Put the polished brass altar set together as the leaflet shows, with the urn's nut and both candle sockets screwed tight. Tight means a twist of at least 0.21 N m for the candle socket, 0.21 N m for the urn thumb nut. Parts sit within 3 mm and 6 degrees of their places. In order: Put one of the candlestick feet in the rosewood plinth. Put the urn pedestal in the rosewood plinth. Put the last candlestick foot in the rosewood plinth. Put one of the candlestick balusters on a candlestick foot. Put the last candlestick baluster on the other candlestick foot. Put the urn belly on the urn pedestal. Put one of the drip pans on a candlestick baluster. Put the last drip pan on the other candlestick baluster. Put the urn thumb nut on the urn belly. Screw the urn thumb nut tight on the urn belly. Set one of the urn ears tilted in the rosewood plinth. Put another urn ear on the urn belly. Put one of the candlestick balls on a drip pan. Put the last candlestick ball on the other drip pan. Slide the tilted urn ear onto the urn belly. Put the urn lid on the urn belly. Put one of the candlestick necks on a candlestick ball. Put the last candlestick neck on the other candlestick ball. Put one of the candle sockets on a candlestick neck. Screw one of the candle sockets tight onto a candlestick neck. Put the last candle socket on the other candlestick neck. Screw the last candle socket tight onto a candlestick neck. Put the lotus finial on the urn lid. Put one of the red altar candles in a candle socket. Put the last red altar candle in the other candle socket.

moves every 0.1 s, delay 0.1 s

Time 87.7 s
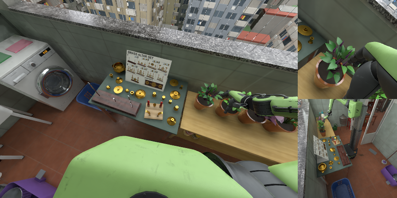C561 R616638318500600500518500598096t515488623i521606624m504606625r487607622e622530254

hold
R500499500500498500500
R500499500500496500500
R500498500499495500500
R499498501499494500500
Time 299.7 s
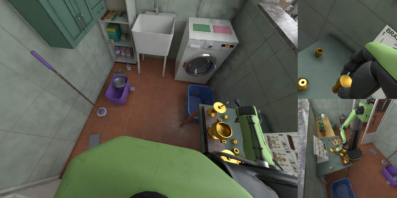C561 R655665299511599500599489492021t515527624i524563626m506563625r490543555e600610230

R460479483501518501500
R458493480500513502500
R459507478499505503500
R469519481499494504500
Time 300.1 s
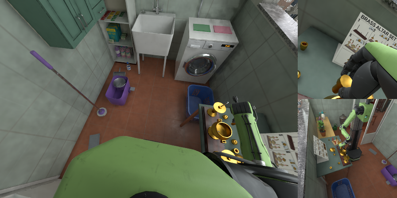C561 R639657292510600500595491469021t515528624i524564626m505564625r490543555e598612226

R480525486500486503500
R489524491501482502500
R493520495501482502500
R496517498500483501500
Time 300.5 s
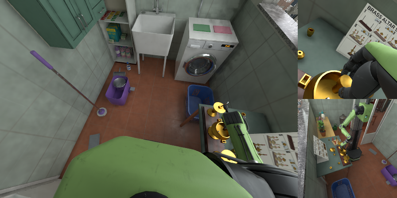C561 R630666285506600501599494484021t515528624i524564626m505564625r490543555e595612215

R497514499500484501500
R497510499500487500500
R498507499500491500500
R499504500500495500500
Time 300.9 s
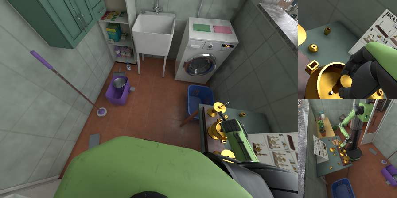C561 R629672285504600502600495507021t515528624i524564626m505564625r490543555e595610208

hold
hold
R499499500
hold
R500500500500497500500
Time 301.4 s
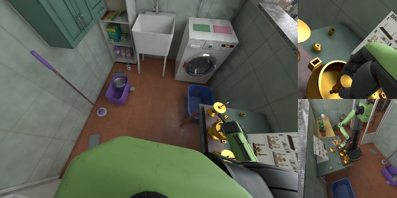C561 R628673285504600503599496511021t515528624i524564626m505564625r490543555e595610207

R500501500500494499500
R499502500500492499500
R499501501500491499500
R499501501499491499500
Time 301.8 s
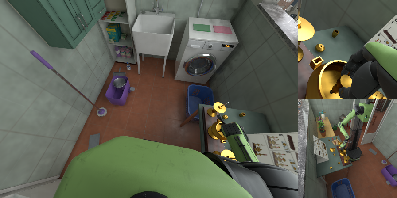C561 R628673285505600503598495520021t515528624i524564626m505564625r490543555e596609206

R498501501499492499500
R498501501500493500500t505529489i496481493
R499501501500494500500
R499502500500493500500
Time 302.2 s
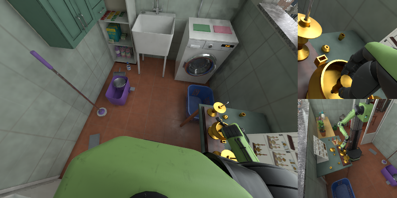C561 R628674285505600503595494531021t515528624i524564626m505564625r490543555e597607204

R499504499500493500500
R499504499500493500500
R500504500500494500500
R500504500500495500500
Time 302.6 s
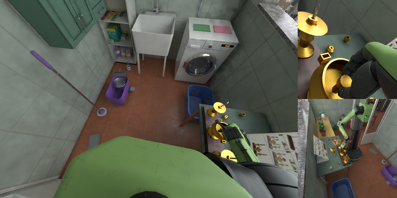C561 R628675285506600503591494540021t516527624i523564626m505563625r490543555e597606202

R499504500500497500500t502529489
R499502500500498500500
hold
hold
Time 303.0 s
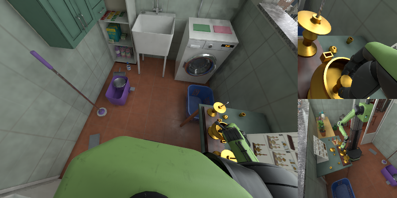C561 R628677285506600503589493544021t515527624i523564626m505563625r490543555e597606202

hold
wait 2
R498500500
hold
hold
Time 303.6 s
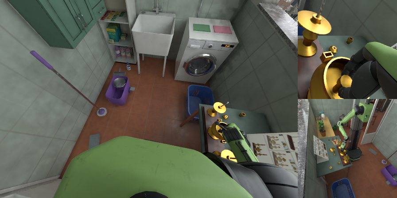C561 R628677285506600503589494544021t515527624i523564626m505563625r490543555e597606202

hold
R498501500500501501500t504538483i497475490m500484493
R498501500501504501500t504540481i497474489m500483492
R499500499501510502500
R499500499502516503500
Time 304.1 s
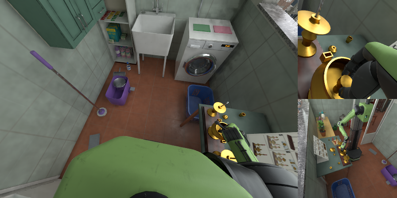C561 R628677285505600504591494541021t514528624i522564626m505563625r490543555e597606202

R499500499502523504500
R499500499502528504500t503531487i498480492m500486494
R498500500501527503500t501511497i500493498m500495498
R498500500499521503500t500499500i500501500m500501500
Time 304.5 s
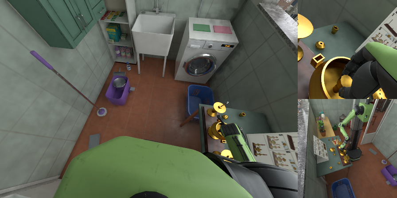C561 R628677285502600506600498508021t514528624i522564626m504563625r490543555e594611207

R498499500499513502500t500498500i500502500m500502500
R498499500499506501500t500497500i499503500m500503500
R499499500500498500500t500496500i499503500m500504500
R499499499500489499500t500497500i500503499m501504499r500498504
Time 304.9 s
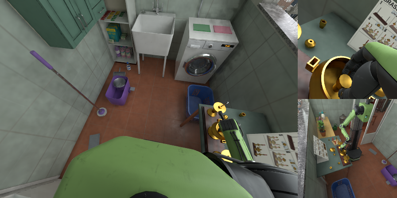C561 R628677285500600504600500492028t514525624i523569626m504567625r490543555e592614211

R498498499498474497500t501499500i501502499m502504500r500497506
R498498500496461495500i501501499m502501500r500498508
R498498501493455493500i501499499
R497499501491455491500t500504500i501496500m500496500r500500505
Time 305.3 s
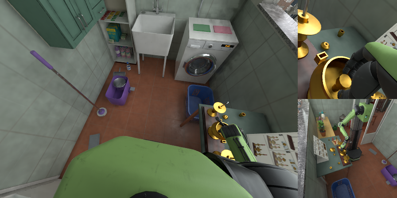C561 R628676285505600501594495534033t515523624i523571625m506571625r490540562e595609205

R497500501490455489500m500495500
R497502501490456488500t500504500i500501500m499500500
R497503500493463489500t500503501m500501500
R498503499496472491500t500503501
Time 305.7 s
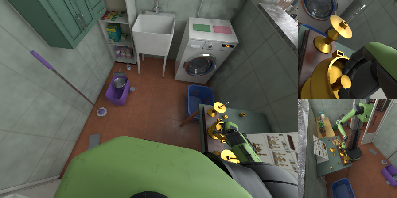C561 R627676285522597495554492584027t515527624i524570625m506569626r490540566e600601199

R499502499498485495500t500504500
R500500500500498500500t500503500
R500500501502511504500t501516495i499493499m500492497r500500499
R501500501503521506500t503531487i498485497m499484494r500500497
